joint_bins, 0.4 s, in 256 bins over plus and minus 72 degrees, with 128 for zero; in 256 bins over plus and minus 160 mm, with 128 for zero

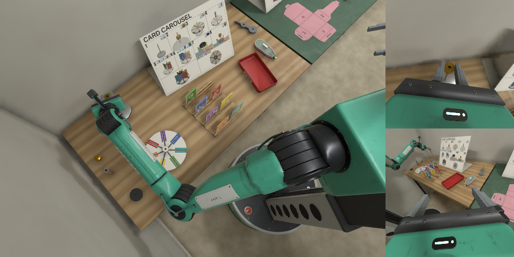R joints -14 39 35 125 -69 85 -48, 400 -342 1037, 35 87 -35, 92 -39 -5, 110. L joints -5 47 32 89 -118 55 -21, 560 722 928, 82 8 -56, 10 -99 0, 25. Torso joints 654. Base. Camera 45 525 1767, 31 -10 -95, -32 -95 0

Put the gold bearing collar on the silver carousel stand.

128 128 128 128 128 128 128 255 128 123 123 120 129 119 119 0 128 128 128 128
